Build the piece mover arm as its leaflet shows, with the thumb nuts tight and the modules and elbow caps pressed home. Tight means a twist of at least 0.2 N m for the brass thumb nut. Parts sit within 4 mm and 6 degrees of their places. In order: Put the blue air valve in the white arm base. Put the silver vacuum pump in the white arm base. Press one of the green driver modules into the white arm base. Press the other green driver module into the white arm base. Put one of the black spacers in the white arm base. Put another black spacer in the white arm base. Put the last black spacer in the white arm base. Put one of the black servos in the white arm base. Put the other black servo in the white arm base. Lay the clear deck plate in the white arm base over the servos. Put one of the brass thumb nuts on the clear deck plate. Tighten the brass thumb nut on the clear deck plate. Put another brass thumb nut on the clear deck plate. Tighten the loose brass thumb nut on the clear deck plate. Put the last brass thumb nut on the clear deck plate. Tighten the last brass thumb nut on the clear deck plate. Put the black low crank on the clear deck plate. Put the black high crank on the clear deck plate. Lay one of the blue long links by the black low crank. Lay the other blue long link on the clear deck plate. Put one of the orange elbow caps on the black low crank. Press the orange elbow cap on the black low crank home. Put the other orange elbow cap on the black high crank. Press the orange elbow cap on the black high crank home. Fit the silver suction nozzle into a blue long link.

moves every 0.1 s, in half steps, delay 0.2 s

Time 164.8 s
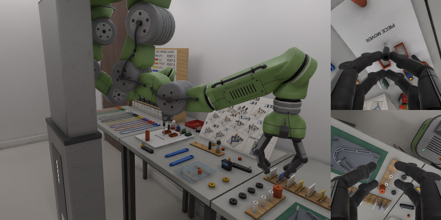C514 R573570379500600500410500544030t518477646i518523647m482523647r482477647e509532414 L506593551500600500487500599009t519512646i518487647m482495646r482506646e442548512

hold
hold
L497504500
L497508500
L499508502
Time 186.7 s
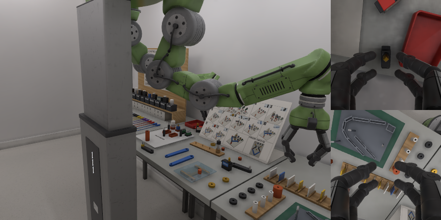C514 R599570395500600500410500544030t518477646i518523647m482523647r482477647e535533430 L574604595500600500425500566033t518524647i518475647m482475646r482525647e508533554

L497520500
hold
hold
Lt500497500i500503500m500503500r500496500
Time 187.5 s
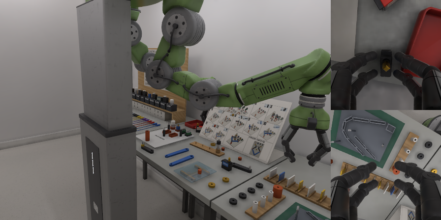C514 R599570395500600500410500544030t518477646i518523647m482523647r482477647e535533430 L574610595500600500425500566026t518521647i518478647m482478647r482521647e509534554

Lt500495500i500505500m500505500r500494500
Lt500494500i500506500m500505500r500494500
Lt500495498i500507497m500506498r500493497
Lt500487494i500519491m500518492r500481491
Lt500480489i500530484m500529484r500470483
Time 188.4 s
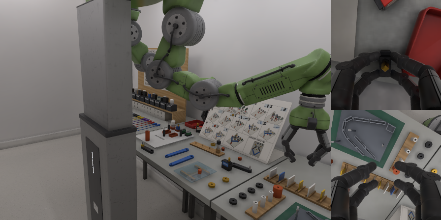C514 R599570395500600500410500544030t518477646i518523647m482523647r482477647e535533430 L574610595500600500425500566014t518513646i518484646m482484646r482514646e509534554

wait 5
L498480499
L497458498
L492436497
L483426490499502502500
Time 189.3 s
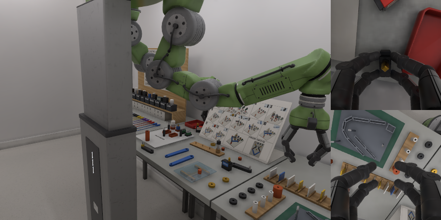C514 R599570395500600500410500544030t518477646i518523647m482523647r482477647e535533430 L574608595500600501425500566014t518513646i518484646m482484646r482514646e509534554

L459434471499504502500
L432454451499508502500
L408478436499508502500
L400490430499510502500
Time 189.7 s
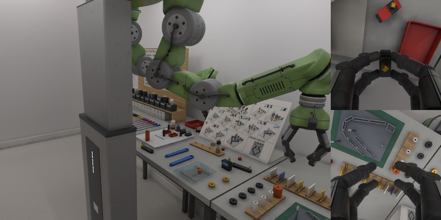C514 R599570395500600500410500544030t518477646i518523647m482523647r482477647e535532430 L569595591501600501426500567014t518513646i518484646m482484646r482514646e504536551

L397500427499510502500
L397502427499510502500
L397502427498510503500
L397500427498510503500
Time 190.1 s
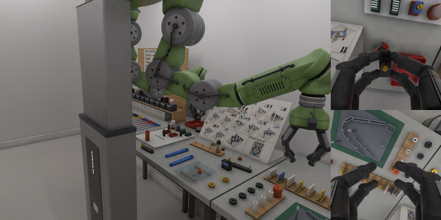C514 R599570395500600500410500544030t518477646i518523647m482523647r482477647e535532430 L549592577502600501431500572014t518513646i518484646m482484646r482514646e486547539

L397500427498510503500
L399502429498510503500
L408508436498510503500
L422518444499508502500
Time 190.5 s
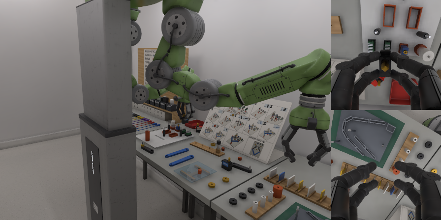C514 R599570395500600500410500544030t518477646i518523647m482523647r482477647e535532430 L529592562501600501436500577014t518513646i518484646m482484646r482514646e466551527

L446532462499506502500
L467544478
L484546491
L492540497
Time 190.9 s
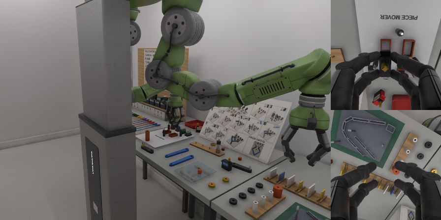C514 R599570395500600500410500544030t518477646i518523647m482523647r482477647e535533430 L515596552501600500440500580014t518513646i518484646m482484646r482514646e449552517

L497524500
hold
hold
L498498499
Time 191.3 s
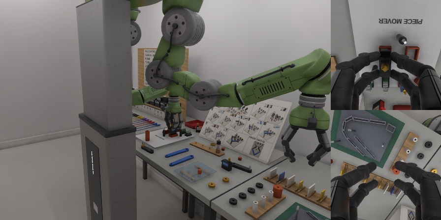C514 R599570395500600500410500544030t518477646i518523647m482523647r482477647e535533430 L514603551500600500440500580014t518513646i518484646m482484646r482514646e447555516

hold
L500502500
L502504501500502500500
hold
hold
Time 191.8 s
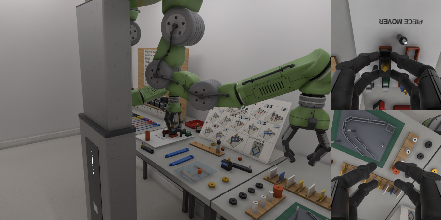C514 R599570395500600500410500544030t518477646i518523647m482523647r482477647e535533430 L514603551500600500440500580014t518513646i518484646m482484646r482514646e447555516

L497500500
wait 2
L497504500
L499508502500498500500
L499510502
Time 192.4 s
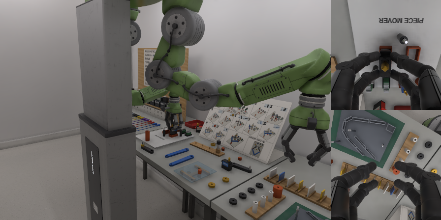C514 R599570395500600500410500544030t518477646i518523647m482523647r482477647e535533430 L514604551500600500441500580014t518513646i518484646m482484646r482514646e447555516

L499510502
L497514500
L497516500
L497512500
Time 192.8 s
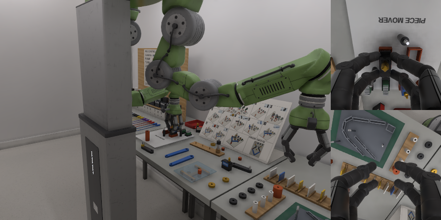C514 R599570395500600500410500544030t518477646i518523647m482523647r482477647e535533430 L514606551500600500440500580014t518513646i518484646m482484646r482514646e447556516

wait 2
Lt500484493i500525489m500524489r500476489
Lt500495498i500509497m500509497r500492497
Lt500501500i500499500m500499500r500501500
Lt500501500m500499500r500501500
Lt500501500i500498500m500498500r500501500
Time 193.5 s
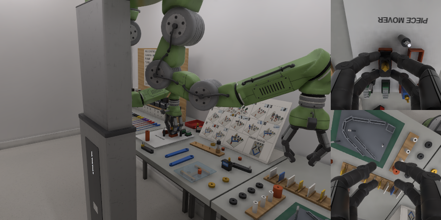C514 R599570395500600500410500544030t518477646i518523647m482523647r482477647e535533430 L514608551500600500440500580016t518515646i518483646m482483646r482515647e447556516

Lt500502500i500498500m500498500r500502500
Lt500505500i500495500m500495500r500506500
Lt500506500
Lt500504500i500498500m500498500
hold
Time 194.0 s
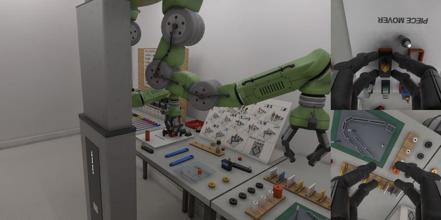C514 R599570395500600500410500544030t518477646i518523647m482523647r482477647e535533430 L514608551500600500440500580022t518518646i518480647m482480646r482518647e446556516

hold
hold
L500486500
L500470500
L497450500
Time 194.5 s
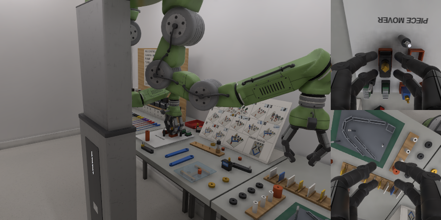C514 R599570395500600500410500544030t518477646i518523647m482523647r482477647e535533430 L514608551500600500440500580028t518522646i518478647m482478646r482522647e446556516

L497436500
L500426500
L500426500
L497442500
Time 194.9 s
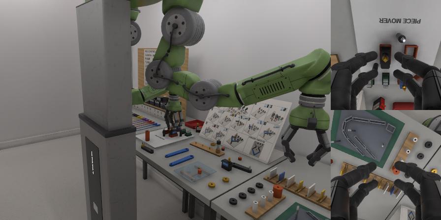C514 R599570395500600500410500544030t518477646i518523647m482523647r482477647e535533430 L514599551501600500440500580028t518522646i518478647m482478646r482522647e447554516

L497460500
L497480500
L500492500
Re500502500 Le498486499
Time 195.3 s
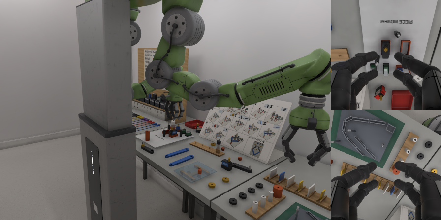C514 R599570395500600500410500544030t518477646i518523647m482523647r482477647e535533430 L514587551501600500440500580028t518522646i518478647m482478646r482522647e449549517

hold
L497500500
hold
B499500500
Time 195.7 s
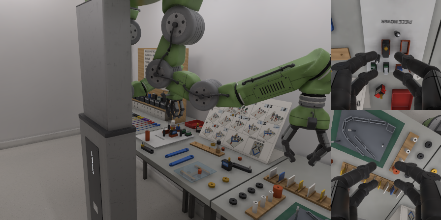C514 R599570395500600500410500544030t518477646i518523647m482523647r482477647e535533430 L514586551500600500440500580028t518522646i518478647m482478646r482522647e449546517

B492500500
B479500500
B464500500
B452500500
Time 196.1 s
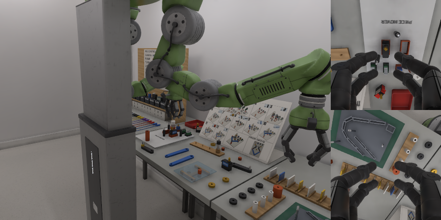C514 R598570395500600500410500544030t518477646i518523647m482523647r482477647e534533430 L514586551500600500440500580028t518522646i518478647m482478646r482522647e448546517

B444500501
B441500501
B445500500
B454500500
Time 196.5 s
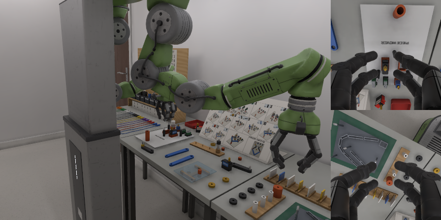C514 R584570383500600500410500544030t518477646i518523647m482523647r482477647e519533419 L499586540500600500440500580028t518522646i518478647m482478646r482522647e433546505

B466500500
B481500501
B493503500
B498512500
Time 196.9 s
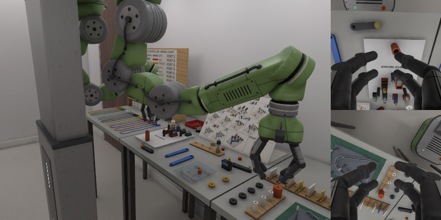C514 R567570371501600500410501544030t518477646i518523647m482523647r482477647e504533407 L482585527501600500440500580028t518522646i518478647m482478646r482522647e418546494

B497526500
B495540501
B493550501
B492558501
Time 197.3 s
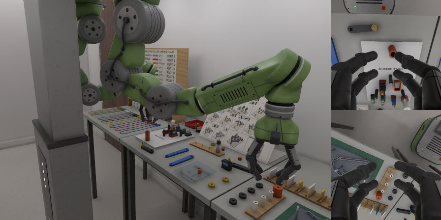C514 R565571374500600500410500544030t518477646i518523647m482523647r482477647e499533410 L480586530500600500440499580028t518522646i518478647m482478646r482522647e413546496

B491562501
B491563500
B492561500
B493554501
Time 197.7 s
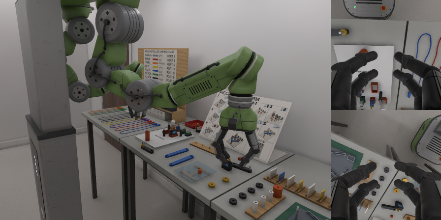C514 R547569391501600500410501544030t518477646i518523647m482523647r482477647e483533426 L461586547501600500439500579028t518522646i518478647m482478646r482522647e397546512

B494544501
B495532500
B497519500
hold
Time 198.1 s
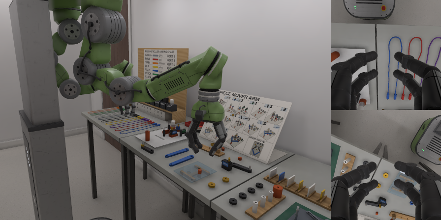C514 R531570408501600500410501543030t518477646i518523647m482523647r482477647e467533442 L445586564500600500439501579028t518522646i518478647m482478646r482522647e381546528

hold
hold
hold
hold
